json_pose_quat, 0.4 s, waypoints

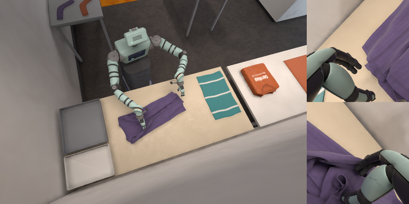R 783 -245 40, 7 -1 -100, 98 -18 7, 47, tips 12 9 104, 18 69 105, 4 69 105. L 669 221 88, 0 0 -100, -100 -7 0, 48, tips 12 -9 105, 18 -69 105, 3 -69 106. Base. Camera 1051 -320 1430, -29 18 -94, 46 89 3
{"right": {"position": [0.783, -0.245, 0.040], "rotation": [0.029, 0.766, 0.641, 0.023], "gripper": 0.047, "thumb": [0.012, 0.009, 0.104], "index": [0.018, 0.069, 0.105], "middle": [0.004, 0.069, 0.105]}, "left": {"position": [0.669, 0.221, 0.088], "rotation": [0.000, 0.730, -0.683, -0.001], "gripper": 0.048, "thumb": [0.012, -0.009, 0.105], "index": [0.018, -0.069, 0.105], "middle": [0.003, -0.069, 0.106]}, "base": [0.000, 0.000, 0.000]}

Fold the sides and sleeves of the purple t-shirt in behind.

{"right": {"position": [0.787, -0.245, 0.068], "rotation": [0.011, 0.767, 0.642, 0.010], "gripper": 0.048, "thumb": [0.012, 0.008, 0.104], "index": [0.018, 0.070, 0.105], "middle": [0.004, 0.070, 0.105]}}
